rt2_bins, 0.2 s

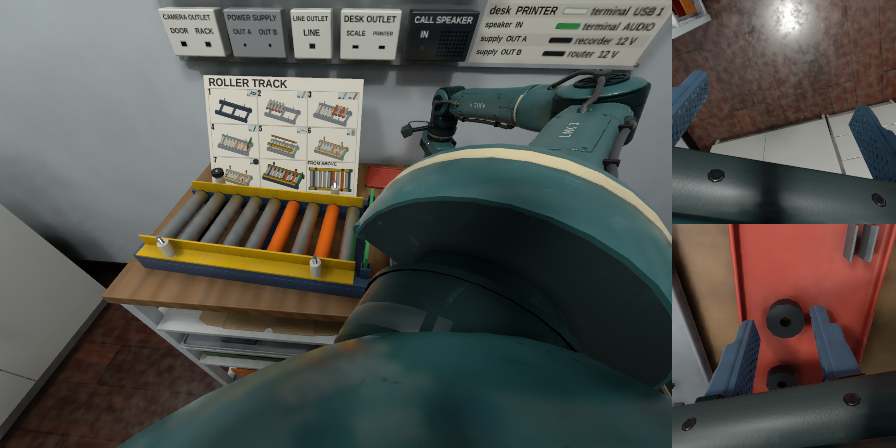R 203 -724 35, 0 0 -100, 62 -78 0, 40. L 433 340 256, 0 0 -100, 0 100 0, 110. Base. Head -56 45. Camera 76 -67 454, 40 -58 -71, -83 -56 0

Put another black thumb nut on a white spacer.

0 128 128 121 128 128 128 161 128 128 128 128 128 128 0 128 128 128 128 128
